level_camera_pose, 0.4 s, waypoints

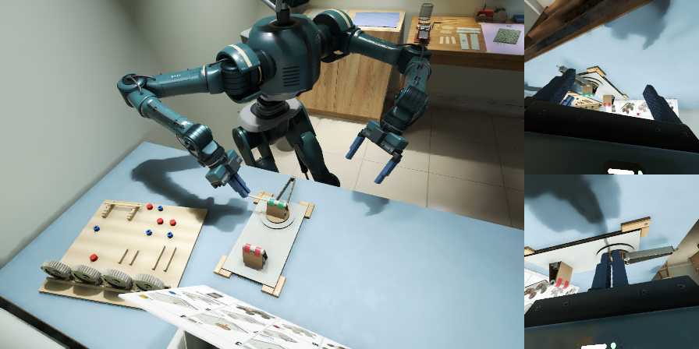R -107 634 592, 50 84 -22, 40 0 92, 5. L 241 585 617, -50 82 -26, 46 0 -89, 110. Base. Camera 712, -6 69 72, 100 9 0
R473659398550584478540500592005 L560646404450582474546500411110 B500500500

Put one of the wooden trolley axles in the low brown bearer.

R474659398550584478540500592000
